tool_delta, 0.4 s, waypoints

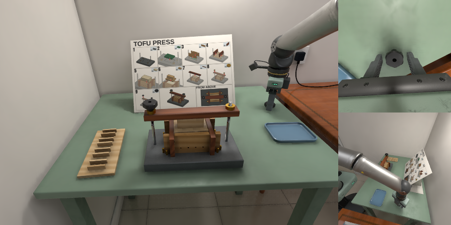R 382 377 679, 0 100 1, 49 -1 87, 54. Base. Camera 1156, -3 50 87, 100 6 0

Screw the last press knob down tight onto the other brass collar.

R502500501501500500500
